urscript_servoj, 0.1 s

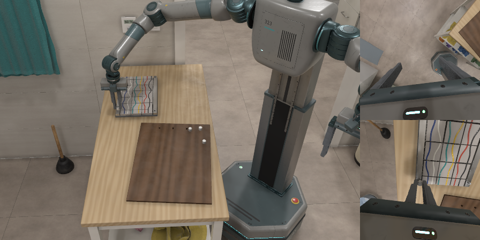R joints 53 70 -81 73 -94 62 -39, 513 -647 67, 0 1 -100, -67 75 1, 17. L joints 86 67 -61 100 93 -115 33, 539 487 477, 0 0 -100, 0 -100 0, 128. Torso joints 895. Base. Camera 1397 626 1262, -56 -52 -65, -68 73 0
servoj([0.9319, 1.2259, -1.4192, 1.2792, -1.6419, 1.0781, -0.6753]) # right
rq_move(221) # right
servoj([1.4980, 1.1769, -1.0606, 1.7425, 1.6220, -2.0105, 0.5702]) # left
rq_move(0) # left
set_torso([0.895])
set_base([0.000, 0.000, 0.0000])

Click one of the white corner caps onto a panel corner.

servoj([0.9202, 1.2196, -1.4202, 1.2536, -1.6387, 1.0631, -0.6941]) # right
rq_move(239) # right
